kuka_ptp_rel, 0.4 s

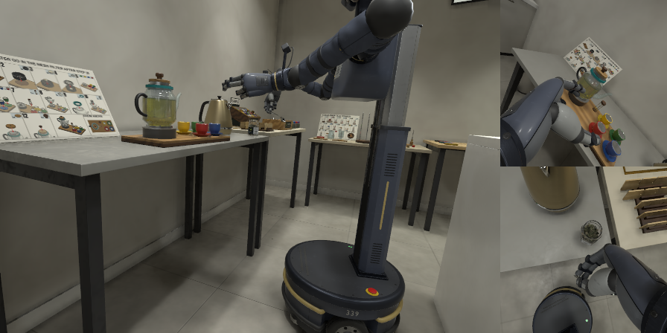R joints 5 70 0 123 72 -90 91, 418 -338 955, -9 59 -80, 55 -64 -54, 0, tips 15 41 124, 24 53 125, 7 53 125, -10 43 56, -22 42 51. L joints 53 83 -86 136 152 47 6, 499 250 1018, 67 -70 -26, -72 -69 1, 88, tips 15 5 124, 24 -98 126, 7 -99 125, -10 -40 66, -21 -39 59. Torso joints 698. Base. Camera 318 1240 931, 12 -98 -19, -99 -13 7

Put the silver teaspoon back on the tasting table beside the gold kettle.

R: PTP_REL {A1 22.26, A2 -13.52, A3 -17.26, A4 -16.45, A5 0.49, A6 -2.82, A7 -18.65}
R: GRIP(0.5)
L: PTP_REL {A1 0.00, A2 0.08, A3 0.01, A4 0.02, A5 -0.03, A6 -0.05, A7 0.06}
L: GRIP(88.5)
